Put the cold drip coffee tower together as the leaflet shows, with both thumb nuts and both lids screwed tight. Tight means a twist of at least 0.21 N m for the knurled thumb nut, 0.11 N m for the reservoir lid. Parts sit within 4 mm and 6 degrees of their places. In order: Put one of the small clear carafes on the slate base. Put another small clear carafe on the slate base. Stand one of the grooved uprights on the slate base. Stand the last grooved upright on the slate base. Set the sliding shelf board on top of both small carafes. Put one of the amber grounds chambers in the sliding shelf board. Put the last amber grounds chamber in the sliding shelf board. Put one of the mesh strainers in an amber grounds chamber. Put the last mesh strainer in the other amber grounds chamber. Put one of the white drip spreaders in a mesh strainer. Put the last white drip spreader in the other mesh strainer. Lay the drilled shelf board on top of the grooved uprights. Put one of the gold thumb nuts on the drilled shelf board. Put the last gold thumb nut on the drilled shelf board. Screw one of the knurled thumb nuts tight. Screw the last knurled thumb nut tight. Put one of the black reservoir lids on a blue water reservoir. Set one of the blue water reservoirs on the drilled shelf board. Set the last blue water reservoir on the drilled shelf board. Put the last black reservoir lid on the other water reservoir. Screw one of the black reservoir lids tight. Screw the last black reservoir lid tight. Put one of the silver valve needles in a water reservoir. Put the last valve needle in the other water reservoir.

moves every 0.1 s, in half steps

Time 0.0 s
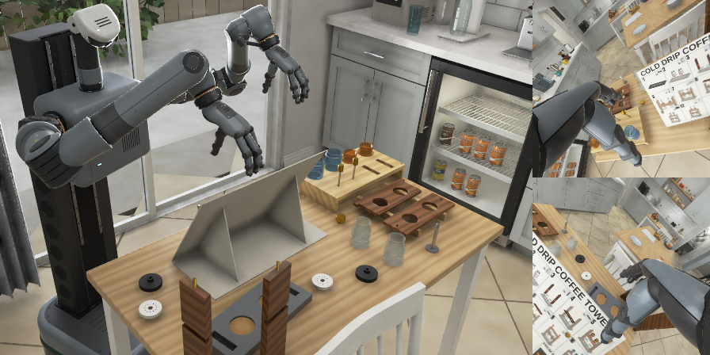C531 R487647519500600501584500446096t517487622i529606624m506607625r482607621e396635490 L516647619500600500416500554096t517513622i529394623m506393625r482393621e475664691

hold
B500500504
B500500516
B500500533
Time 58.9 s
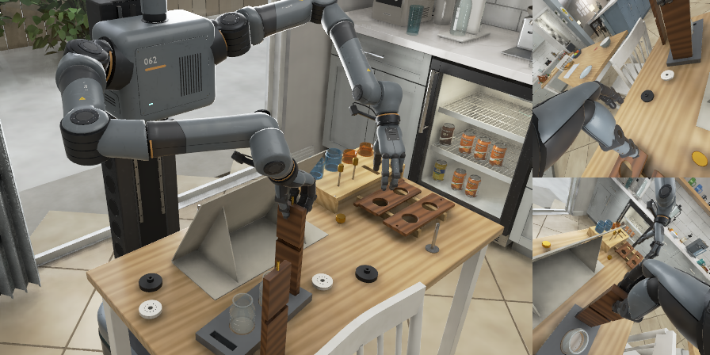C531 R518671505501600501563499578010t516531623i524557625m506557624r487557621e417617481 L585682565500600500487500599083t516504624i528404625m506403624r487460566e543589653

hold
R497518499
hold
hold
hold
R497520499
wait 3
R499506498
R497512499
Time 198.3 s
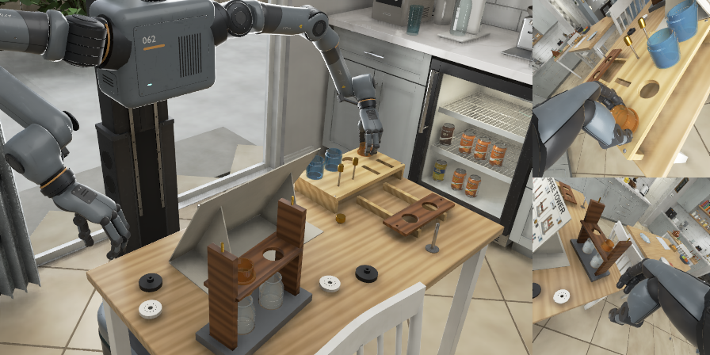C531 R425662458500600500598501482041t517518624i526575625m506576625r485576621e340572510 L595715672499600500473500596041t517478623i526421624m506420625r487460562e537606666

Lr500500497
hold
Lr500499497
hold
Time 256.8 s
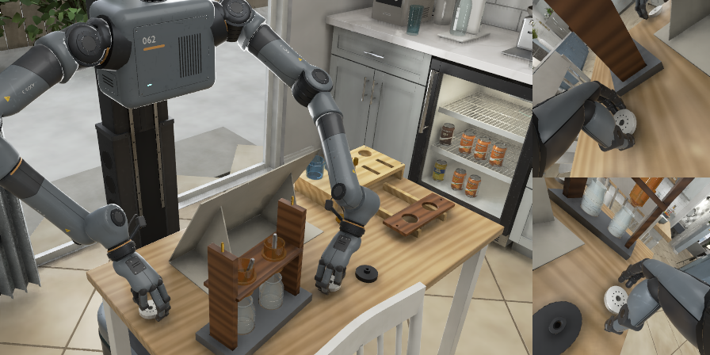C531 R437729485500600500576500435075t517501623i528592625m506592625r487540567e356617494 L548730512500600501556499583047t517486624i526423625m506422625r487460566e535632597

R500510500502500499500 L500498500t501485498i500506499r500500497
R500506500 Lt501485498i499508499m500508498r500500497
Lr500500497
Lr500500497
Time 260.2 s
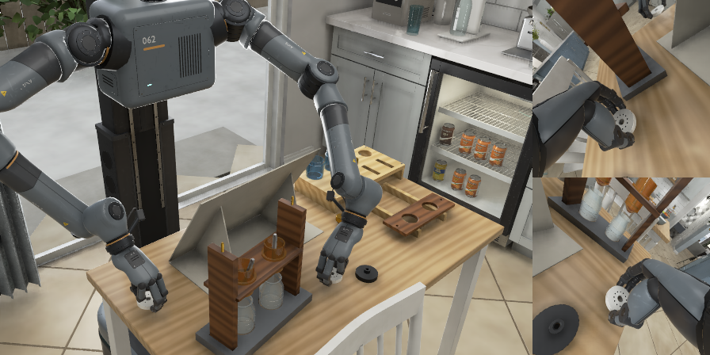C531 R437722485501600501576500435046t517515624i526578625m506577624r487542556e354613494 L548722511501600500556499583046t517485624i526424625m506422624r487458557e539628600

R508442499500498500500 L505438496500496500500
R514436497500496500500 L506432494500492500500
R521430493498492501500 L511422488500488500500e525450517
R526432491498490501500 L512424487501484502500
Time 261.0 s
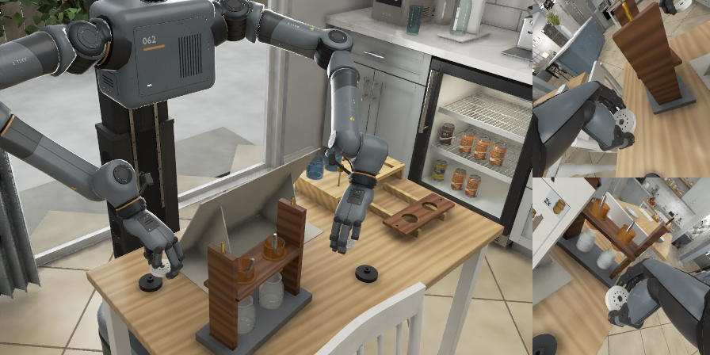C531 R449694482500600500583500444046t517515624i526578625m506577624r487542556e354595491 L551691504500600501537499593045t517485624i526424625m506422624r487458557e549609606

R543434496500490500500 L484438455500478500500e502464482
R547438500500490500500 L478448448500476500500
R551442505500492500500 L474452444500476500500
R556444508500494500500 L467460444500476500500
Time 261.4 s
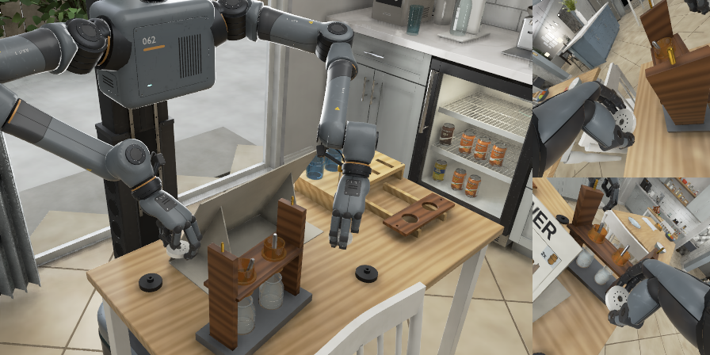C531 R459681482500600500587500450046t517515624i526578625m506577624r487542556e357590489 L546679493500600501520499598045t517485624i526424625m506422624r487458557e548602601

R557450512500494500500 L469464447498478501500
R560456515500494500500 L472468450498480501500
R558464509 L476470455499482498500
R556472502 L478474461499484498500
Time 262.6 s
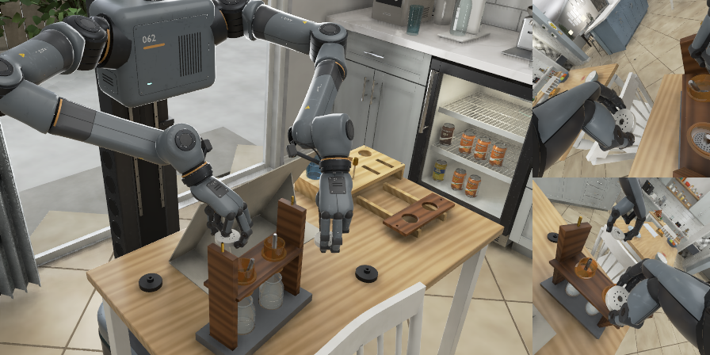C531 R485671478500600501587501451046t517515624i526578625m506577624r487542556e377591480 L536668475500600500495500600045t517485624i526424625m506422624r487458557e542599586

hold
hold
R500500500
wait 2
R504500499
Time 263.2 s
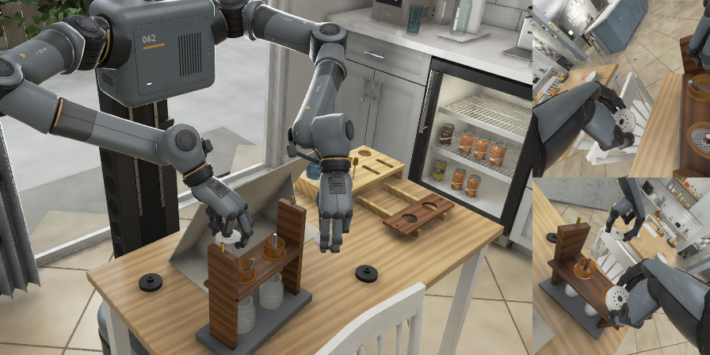C531 R485670478500600500587500451046t517515624i526578625m506577624r487542556e378592480 L536668475500600500495500600045t517485624i526424625m506422624r487458557e542599586

R509498495501502502500
R514500491501502504500
R518502490503500503500
R524502485504500505500
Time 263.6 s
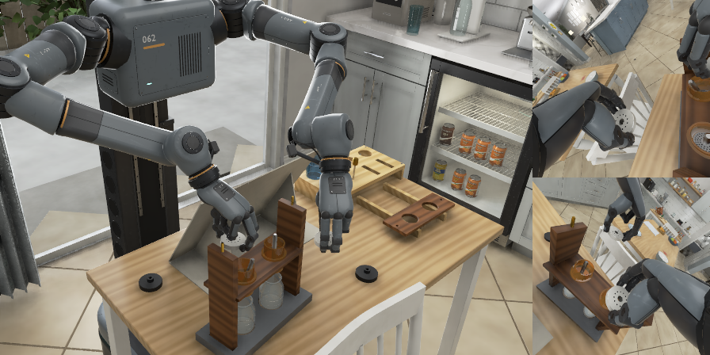C531 R488671476498600502587503451046t517515624i526578625m506577624r487542556e381592479 L536668475500600500495500600045t517485624i526424625m506422624r487458557e542599586

R531500481505500507500
R533500478505500507500e542490494
R531500479505500507500
R526502483504500505500
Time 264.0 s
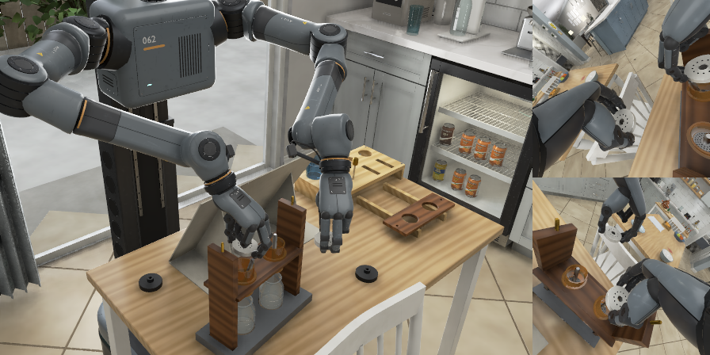C531 R495671471492600506587510451046t517515624i526578625m506577624r487542556e390591478 L536668475500600500495500600045t517485624i526424625m506422624r487458557e542599586

R521504486503500503500
R516508492
R513512495
R509512497500500500500
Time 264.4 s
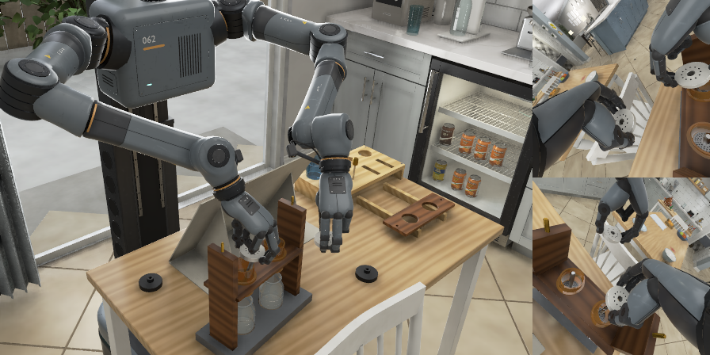C531 R498673470491599507586511451046t517515624i526578625m506577624r487542556e395592478 L536668475501600500495500600045t517485624i526424625m506422624r487458557e542599586

R505506496
R502502499
hold
hold
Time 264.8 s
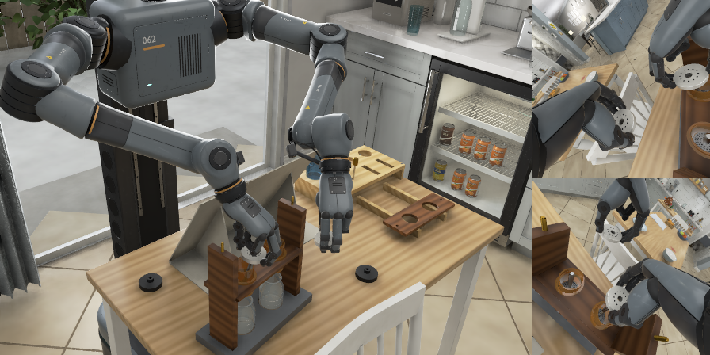C531 R499674469491599507586511451046t517515624i526578625m506577624r487542556e395592478 L536668475500600500495500600045t517485624i526424625m506422624r487458557e542599586

hold
R500502500
R498504501
R499508503501500502500
R499508503501500504500
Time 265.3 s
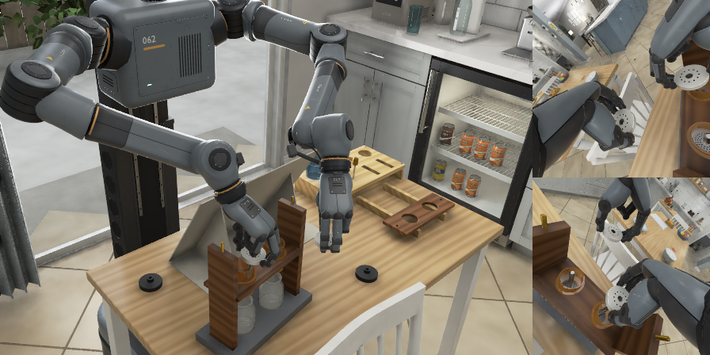C531 R498675469491599507586512451046t517515624i526578625m506577624r487542556e396593478 L536668475500600500495500600045t517485624i526424625m506422624r487458557e542599586

R501510502
R500510500
R494508502
R490504501499500496500
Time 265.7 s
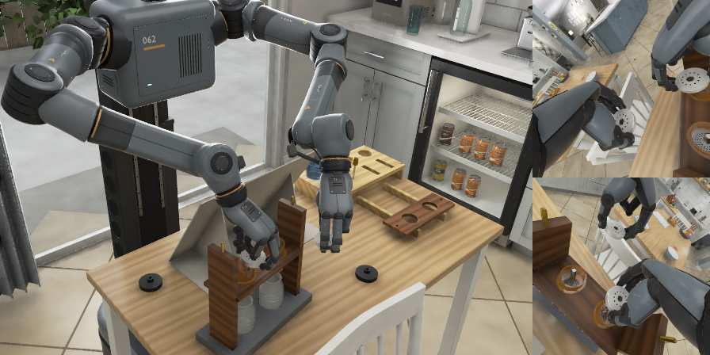C531 R498677470489599508586513451046t517515624i526578625m506577624r487542556e396594478 L536668475500600500495500600045t517485624i526424625m506422624r487458557e542599586

R488502502497500492500
R487500507499500490500
R487500507499500490500
R487502505497500492500
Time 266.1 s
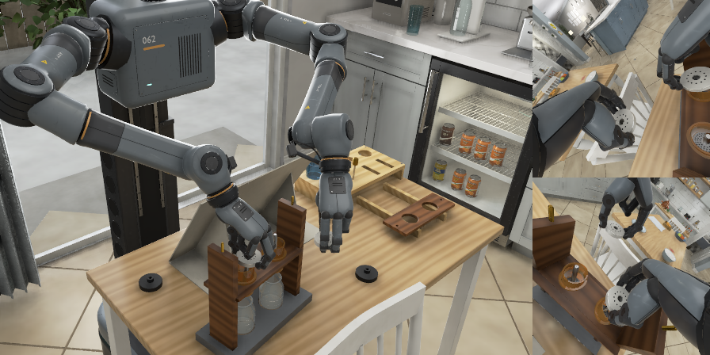C531 R496677470496600506587507451046t517515624i526578625m506577624r487542556e391595478 L536668475500600500495500600045t517485624i526424625m506422624r487458557e542599586

R489502504497500492500
R489502504497500491500
R487502505497500492500
R491502503499500496500
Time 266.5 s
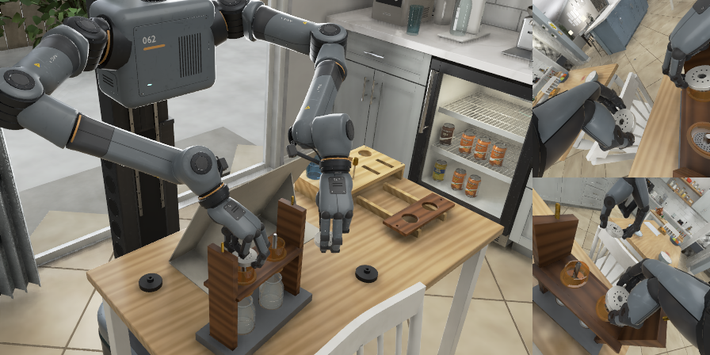C531 R493678471502600504587501451046t517515624i526578625m506577624r487542556e386597479 L536668475500600500495500600045t517485624i526424625m506422624r487458557e542599586

hold
hold
hold
R500500500t502515498m500493499r500501500
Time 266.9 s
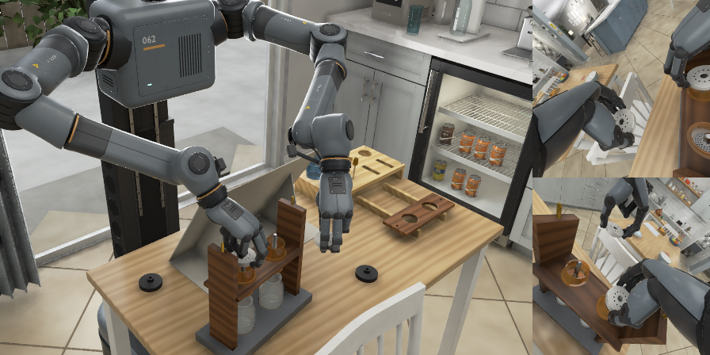C531 R493678471502600504587500451046t517515624i526578625m506577624r487542556e386597479 L536668475500600500495500600045t517485624i526424625m506422624r487458557e542599586

R500504500
R500506500
R500508500
R500508500
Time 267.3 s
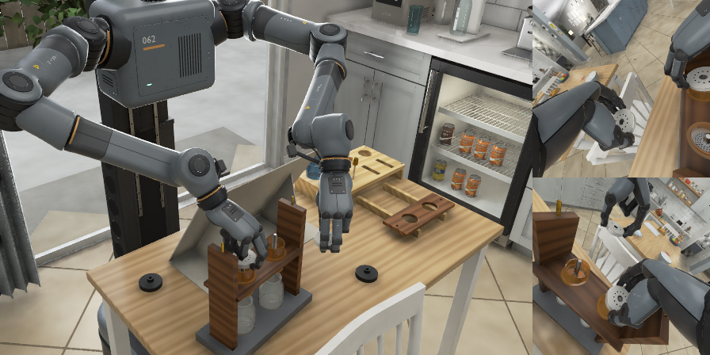C531 R493679471502600504587500451046t517515624i526578625m506577625r486543556e386598479 L536668475500600500495500600045t517485624i526424625m506422624r487458557e542599586

R500508500
R500508500
R500508500
R498508501
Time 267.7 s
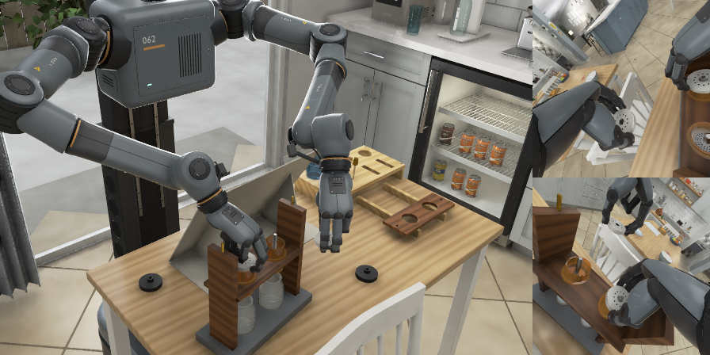C531 R493681471502600504587500451046t517515624i526578625m506577625r486543556e386599479 L536668475500600500495500600045t517485624i526424625m506422624r487458557e542599586

R498506501
R500506500
R502506499
hold
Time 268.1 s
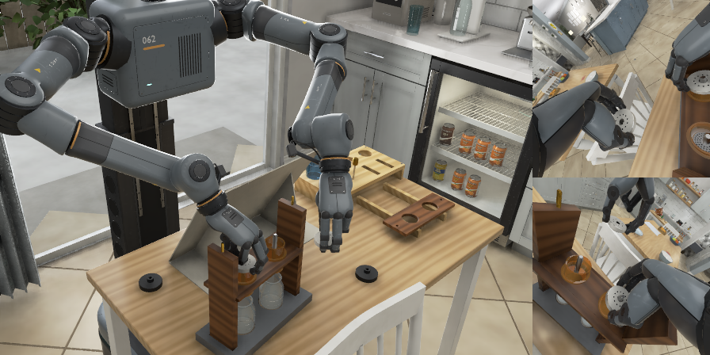C531 R493682471502600504587500451046t517515624i526578625m506577625r486543556e386600479 L536668475500600500495500600045t517485624i526424625m506422624r487458557e542599586

R500500500
hold
R500500500
hold
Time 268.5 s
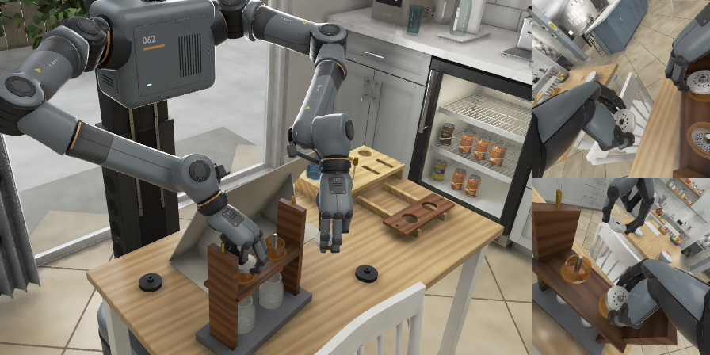C531 R493682471502600504587500451046t517515624i526578625m506577625r486543556e386600479 L536668475500600500495500600045t517485624i526424625m506422624r487458557e542599586

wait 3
R501504502
hold
R498504501
hold
R500506500
hold
hold
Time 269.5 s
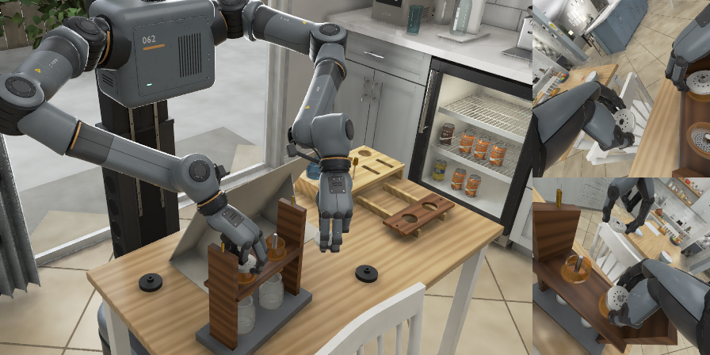C531 R493682471502600504587500451046t517515624i526578625m506577625r486543556e386600479 L536668475501600500495500600045t517485624i526424625m506422624r487458557e542599586

R498502501t500512499i500494499m500495499
R498500501t500504500i500498500m500498500
Rt500499500i500501500m500501500
R500500500t500499500i500501500m500501500
R500498500t500498500i500502500m500502500
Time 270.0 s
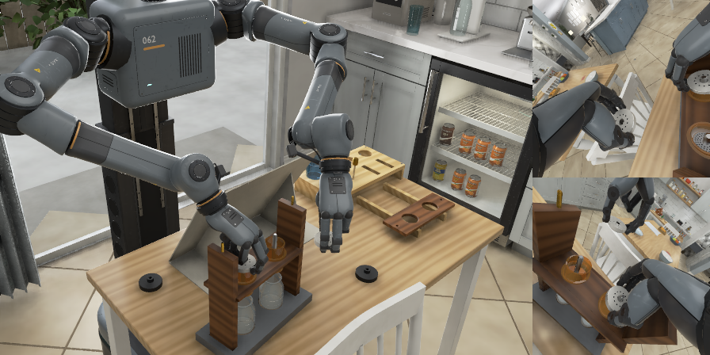C531 R493682471502600504587500451049t517513624i526579625m506578625r486543556e386600479 L536668475500600500495500600045t517485624i526424625m506422624r487458557e542599586

R500492500t500498500i500502500m500502500
R500480500t500495500i501506500m500507500r500499502
R500468500t500494500i501507500m500508500r500499505
R495460504r500499505
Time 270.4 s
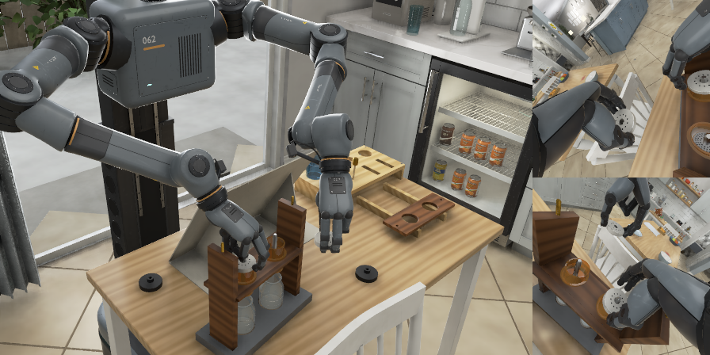C531 R493678471502600504587500451059t517509624i527585625m506584625r487542558e385598479 L536668475500600500495500600045t517485624i526424625m506422624r487458557e542599586

R489456512r500499505
R471466525498498501500r500499505
R451482541498496501500r500499504
R438492547496494501500r500499503 L494500502500498500500
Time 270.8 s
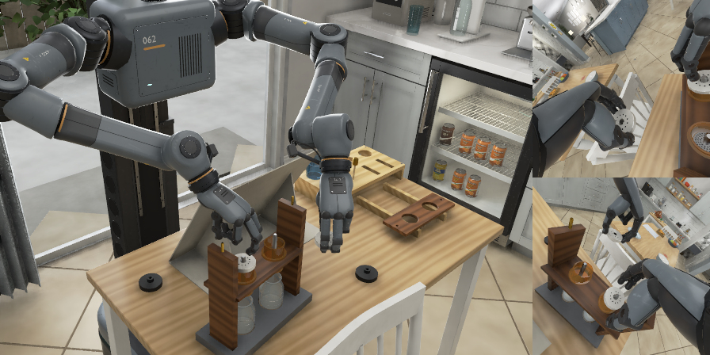C531 R487671476502600503588500452065t517506624i527587625m506587625r487541565e378593480 L536668475500600500495500600045t517485624i526424625m506422624r487458557e542599587

R433498545497494503500e447478517 L491500505500494500500
R430504531499494503500 L488502508500490500500
R431510516 L484502510500488500500
R432516500501496502500 L479502512500484500500
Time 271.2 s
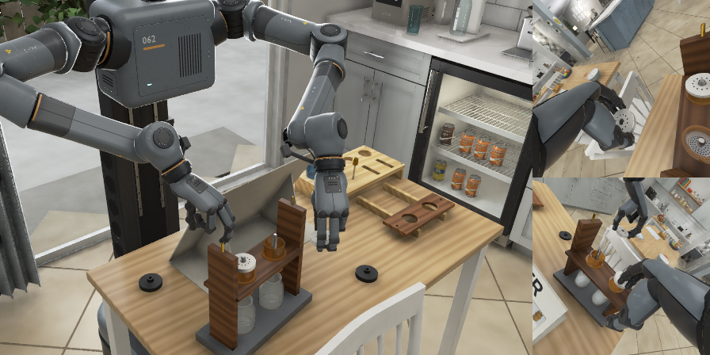C531 R472672483501600501589499455065t517506624i527587625m506587625r487540566e366589485 L533669476500600500488500599045t517485624i526424625m506422624r487458557e543600588

R436518487501496502500 L473502514500478500500
R443520478 L467504516500474500500
R452520479500498500500 L464504519500472500500
R461516480 L462504520500472500500
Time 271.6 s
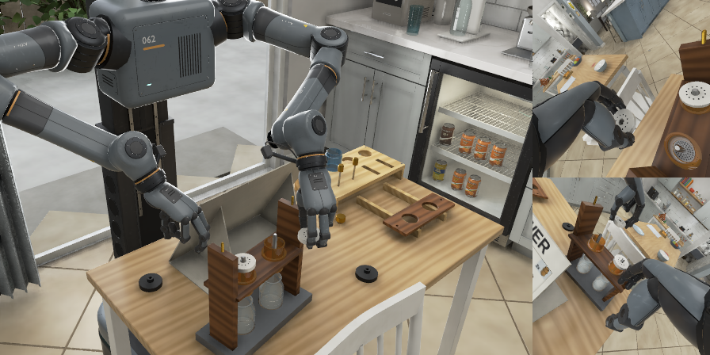C531 R460676479501600501591500457065t517506624i527587625m506587625r487540566e357586490 L526669480500600500470500595045t517485624i526424625m506422624r487458557e543603589

R466514482500498500500 L461504522500470500500
R472512487 L461506522500472500500e496510495
R477510489 L461506522500474500500
R482506491 L462506524500478500500t500484498i500507499m500507499r500499500
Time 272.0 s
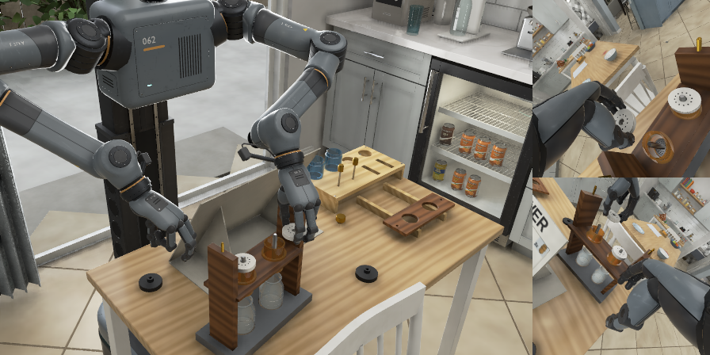C531 R454678476501600501591500458065t517506624i527587625m506587625r487540566e353585492 L518670484500600500451500587045t517485624i526424625m506422624r487458557e543605588

R487504494 L464506525500482500500
R493502498 L470506523502488499500
L477506519502490499500
L482506515500492500500
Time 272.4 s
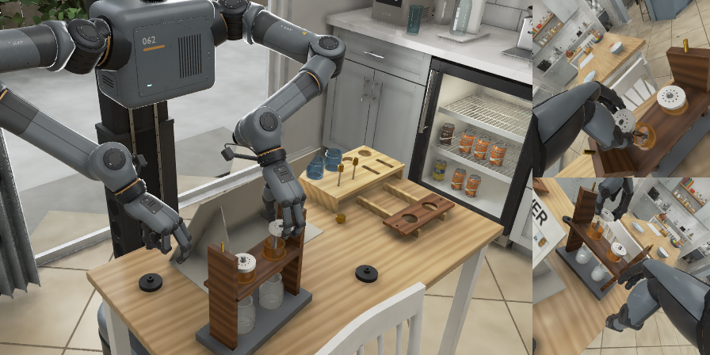C531 R452679475501600501591500458065t517506624i527587625m506587625r487540566e353584493 L512671489500600500442500581045t516485624i526424625m506421625r486457557e542608588

L483504512500494500500
L489504510t502485498
L492504507502498499500
hold
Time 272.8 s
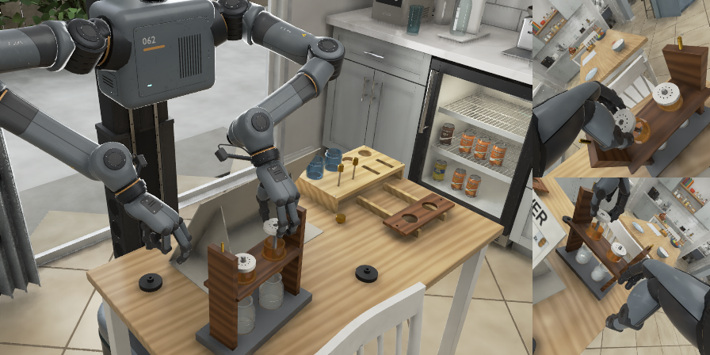C531 R452679475500600501591500458065t517506624i527587625m506587625r487540566e353584493 L509672491501600500439500579045t516485624i526424625m506422625r486457557e541609588

L498500501
Le500492500
hold
hold
